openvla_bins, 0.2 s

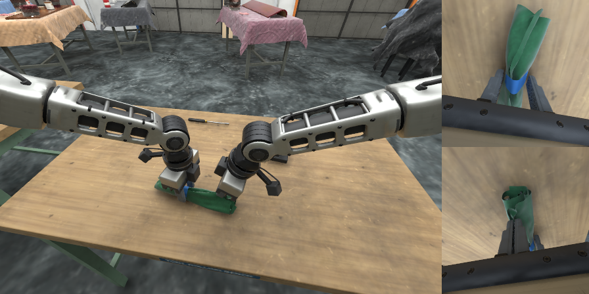R 3 118 496, -32 61 72, -32 64 -69, 1. L -99 125 532, 1 73 68, 36 -64 68, 41. Base. Camera 1324, 0 -73 -68

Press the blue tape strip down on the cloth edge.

128 128 128 128 128 128 7 128 128 128 128 128 128 95 128 128 128
